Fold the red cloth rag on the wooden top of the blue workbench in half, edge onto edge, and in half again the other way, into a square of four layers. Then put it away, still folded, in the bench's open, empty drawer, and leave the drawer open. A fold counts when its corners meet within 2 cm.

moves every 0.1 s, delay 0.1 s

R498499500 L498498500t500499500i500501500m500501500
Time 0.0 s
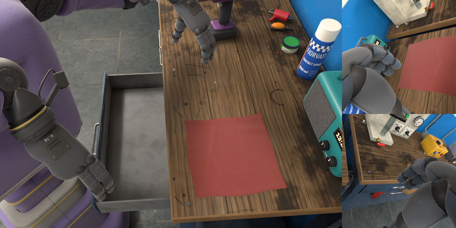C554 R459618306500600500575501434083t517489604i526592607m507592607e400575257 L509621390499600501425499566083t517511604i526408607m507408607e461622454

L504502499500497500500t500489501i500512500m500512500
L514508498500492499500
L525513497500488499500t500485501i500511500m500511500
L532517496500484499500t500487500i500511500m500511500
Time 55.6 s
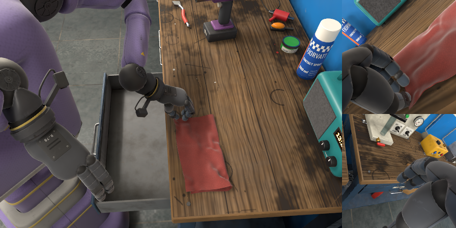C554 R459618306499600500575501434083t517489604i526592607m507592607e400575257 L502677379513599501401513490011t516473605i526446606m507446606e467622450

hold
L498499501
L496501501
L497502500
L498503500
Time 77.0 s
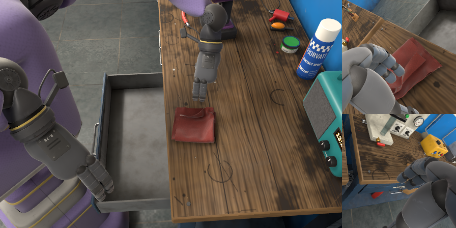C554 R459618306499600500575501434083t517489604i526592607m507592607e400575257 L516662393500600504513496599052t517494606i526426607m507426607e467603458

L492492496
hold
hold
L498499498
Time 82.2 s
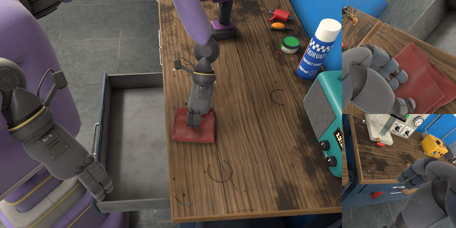C554 R458618306499600500575501434083t517489604i526592607m507592607e400575257 L512677377500600498513502599025t518481605i526440607m507440607e485584442

Lt498498501i500503500m500503500
L497503502t498496501i500505500m500505500
Li500505500m500505500
L497503502t499497500i500505500m500505500
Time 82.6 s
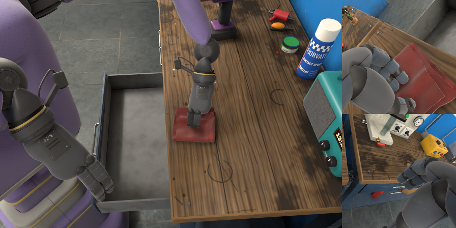C554 R458618306499600500575501434083t517489604i526592607m507592607e400575257 L512677377500600498513502599020t518480606i526444607m507444607e485584442

Lt499499500i500505500m500505500
Li500506500m500506500
Li500506500m500506500
Li500506500m500506500
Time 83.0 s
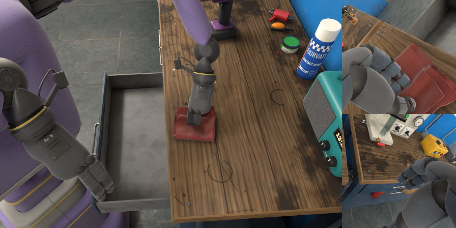C554 R459618306499600500575501434083t517489604i526592607m507592607e400575257 L512677377500600498513502599014t518480606i526450607m507450607e485583442

Li500506500m500506500
Li500506500m500506500
Li500506499m500506499
Lt499487497i500506497m500504498
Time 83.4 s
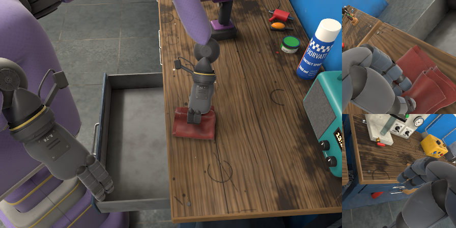C554 R459618306499600500575501434083t517489604i526592607m507592607e400575257 L512677377500600498513502599008t518480606i526456607m507456607e485584442

Lt501472491i500514491m500508495
Lt503461483i500520485m500511493
Lt504465483i500520486m500510494
L497502501
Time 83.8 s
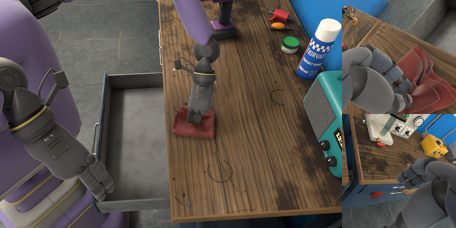C554 R459618307499600500575501434083t517489604i526592607m507592607e400575257 L512677377500600498513502599000t517473605i526460605m507460605e485584442

L497502500t504466483m500511494
Li500521486m500512494
L497502500t504465482i500521485
Li500522485
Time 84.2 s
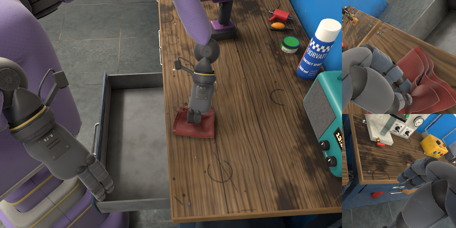C554 R459618306499600500575501434083t517489604i526592607m507592607e400575257 L512677376500600498513502599000t517473605i526460605m507460605e485584442

L497502500t505464482m500513493
hold
L497502500
Lt505463481
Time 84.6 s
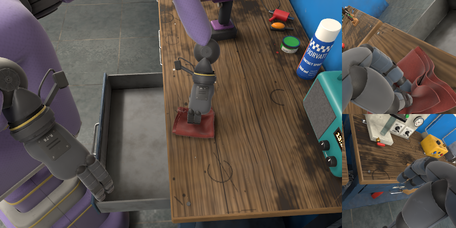C554 R459618306499600500575501434083t517489604i526592607m507592607e400575257 L512677376500600498513502599000t517473605i526461606m507461606e485584442

hold
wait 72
L496495501
L496489501
L496483501
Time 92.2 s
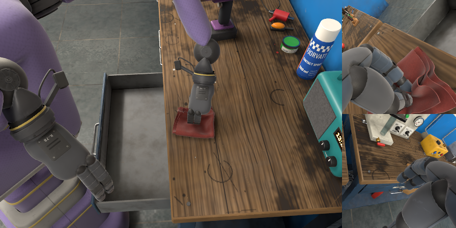C554 R459618306499600500575501434083t517489604i526592607m507592607e400575257 L512676376500600498513502599000t517473605i526461606m507461606e484583443

L495480501i500522484
L495479501
L493480501e488510516
L491480499500501501500e481531521
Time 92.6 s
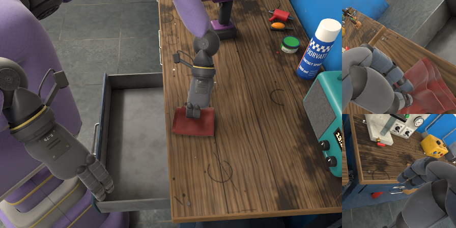C554 R459618306499600500575501434083t517489604i526592607m507592607e400575257 L511669376500600497513503599000t517473605i526461606m507461606e480585449

L489476499e475546523
L489468501501499500500e476540518
L489465502501499499500e483521511
L490472502
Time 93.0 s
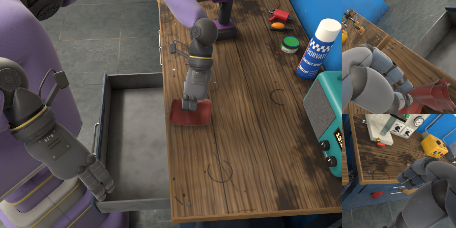C554 R459618307499600500575501434083t517489604i526592607m507592607e400575257 L508657376499600497513503599000t517473605i526461606m507461606e470601457

L493482500
L496491500
hold
hold
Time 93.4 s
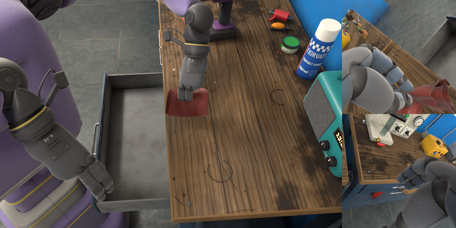C554 R459618306499600500575501434083t517489604i526592607m507592607e400575257 L506651376500600498513502599000t517473605i526461606m507461606e468602458

hold
hold
hold
L498498499
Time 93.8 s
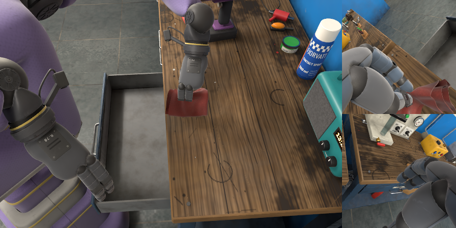C554 R459618306499600500575501434083t517489604i526592607m507592607e400575257 L506651376499600498513502599000t517473605i526461606m507461606e468602458

hold
hold
hold
hold
L485500501
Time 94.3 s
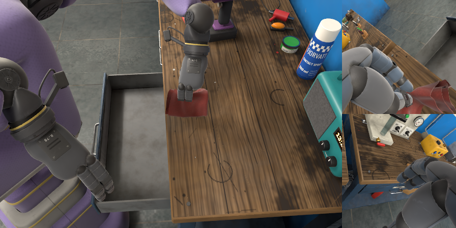C554 R459618306499600500575501434083t517489604i526592607m507592607e400575257 L505651376499600498513503599000t517473605i526461606m507461606e468602458

L470502501500501500500
L458503502500502499500
L452503502500502500500
L450503502500502500500
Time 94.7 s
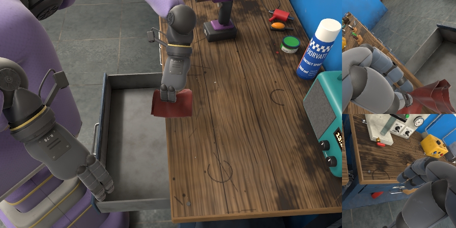C554 R459618306499600500575501434083t517489604i526592607m507592607e400575257 L490653376500600497515503599000t517473605i526461606m507461606e458611462

L451505502500502500500e472511510
L458516502500500500500
L468528502500498500500
L479538502500496501500
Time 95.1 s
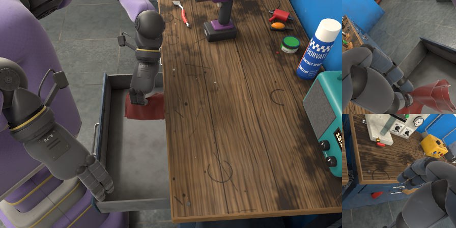C554 R459618306499600500575501434083t517489604i526592607m507592607e400575257 L472660377500600497515503599000t517473605i526461606m507461606e446616466

L488543502500494501500
L492546502500494500500
L492545502500494499500
L492542504500494500500
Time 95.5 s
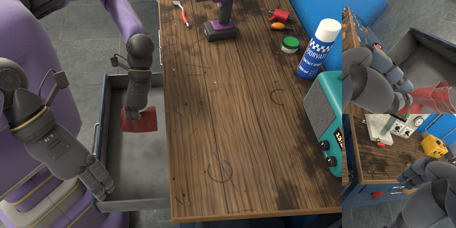C554 R459618306499600500575501434083t517489604i526592607m507592607e400575257 L468677378500600497507503600000t517473605i526461606m507461606e441620465

L493538506500494500500t505463481
L495531511500495500500
L496523515500496500500
L497518518500496500500
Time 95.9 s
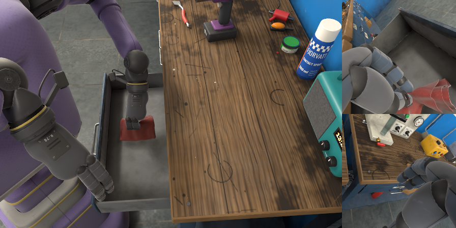C554 R459618306499600500575501434083t517489604i526592607m507592607e400575257 L466694383500600497499503600000t517473606i526461606m507461606e432625465

L498516520500496499500
L498516520500497499500
L498516518500497500500
L498515514
